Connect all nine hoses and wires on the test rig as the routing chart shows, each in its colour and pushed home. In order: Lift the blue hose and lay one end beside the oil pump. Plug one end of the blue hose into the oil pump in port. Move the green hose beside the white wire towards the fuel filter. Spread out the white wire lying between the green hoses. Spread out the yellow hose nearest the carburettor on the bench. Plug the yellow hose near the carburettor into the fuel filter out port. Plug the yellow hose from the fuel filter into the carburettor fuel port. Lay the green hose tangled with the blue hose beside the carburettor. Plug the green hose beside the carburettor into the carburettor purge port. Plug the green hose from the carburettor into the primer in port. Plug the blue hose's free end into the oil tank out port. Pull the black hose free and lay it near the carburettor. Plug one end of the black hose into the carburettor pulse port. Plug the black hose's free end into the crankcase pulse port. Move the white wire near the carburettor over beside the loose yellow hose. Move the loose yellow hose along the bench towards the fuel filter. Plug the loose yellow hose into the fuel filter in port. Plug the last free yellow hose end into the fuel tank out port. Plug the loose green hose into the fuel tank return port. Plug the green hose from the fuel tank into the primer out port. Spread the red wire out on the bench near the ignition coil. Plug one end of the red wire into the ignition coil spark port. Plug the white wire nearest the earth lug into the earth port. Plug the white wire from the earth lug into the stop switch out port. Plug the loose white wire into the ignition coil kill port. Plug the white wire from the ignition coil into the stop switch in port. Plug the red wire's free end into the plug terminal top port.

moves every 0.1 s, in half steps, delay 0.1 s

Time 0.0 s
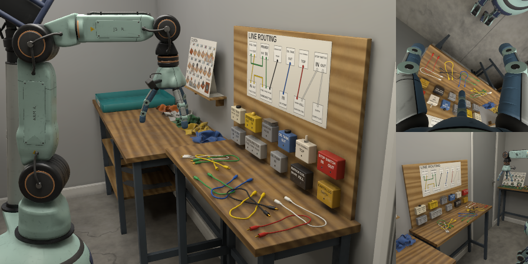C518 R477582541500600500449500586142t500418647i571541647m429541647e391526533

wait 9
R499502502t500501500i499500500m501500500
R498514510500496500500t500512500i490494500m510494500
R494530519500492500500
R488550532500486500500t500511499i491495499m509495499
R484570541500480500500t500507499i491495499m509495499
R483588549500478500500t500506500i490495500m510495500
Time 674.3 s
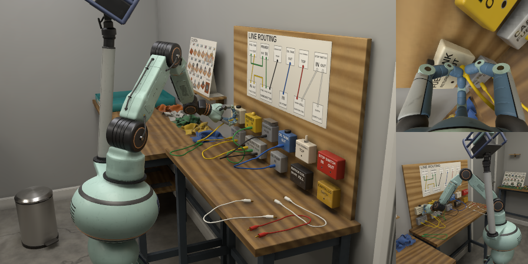C518 R542642752588538529464593488007t500494629i513507632m488506631e465553681

R497500497m528492474
R495500497m528492473
Ri474487472
Ri473487471
R497498497
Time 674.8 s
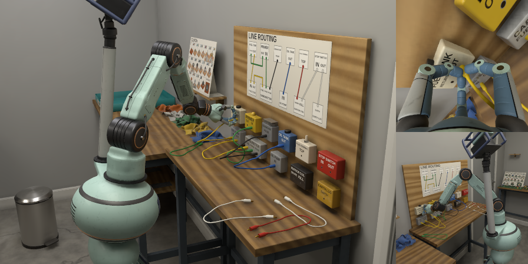C518 R541642752588537529464593489007t500494630i513506633m488506632e465552681

hold
Rt500506497i474488472
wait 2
Rt500503498i484493487m515494488
R499496498t500500499i499500500m501500500
R495484497t500498500i502501500m498501500
R491470496t500495500i504502500m496502500
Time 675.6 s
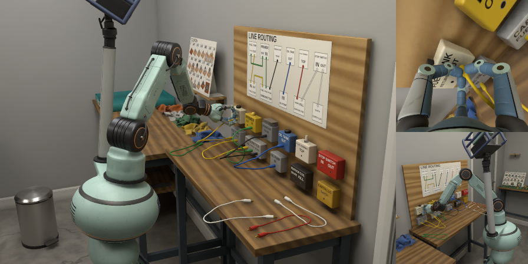C518 R541642752588538529464593489007t500493630i513506633m488506632e465552681

R485462494500500502500t500486502i509506499m491505499
R477458492498500508500t500487502i506504500m494504500
R462454487493500519500t500490502m496503501
R451452482490500526500
R457462483491500527500t500498501
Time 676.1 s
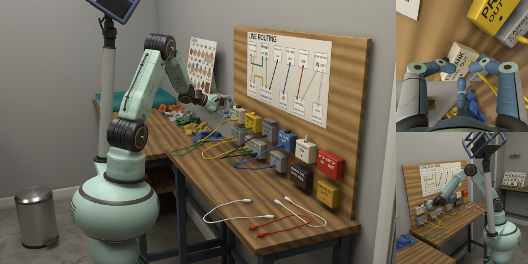C518 R534630749584546527456589486028t500479632i520511632m481511632e460544673

R467474490493500521500
R484488496
R496496499499500504500
hold
hold
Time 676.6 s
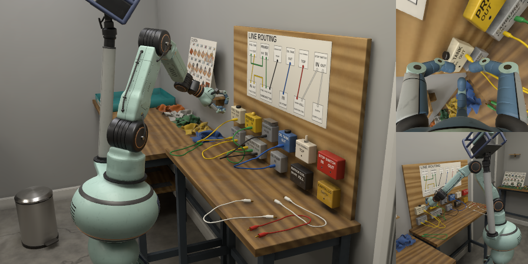C518 R528626747578557526446582482029t500477633i520511633m480511633e455539665

hold
R496502501509508504500t500498500i501501500m498501500
R489502503520518511500
R480502507535532517500m499501500
R475502510548544524500
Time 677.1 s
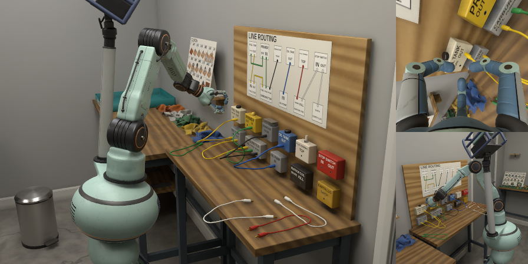C518 R527626747577559524440580497032t500476633i521512633m479512633e455538665

R472504514555554528500
R474504514558562531500
R475506517560564531500
R477506517560568531500
R477506517559568529500
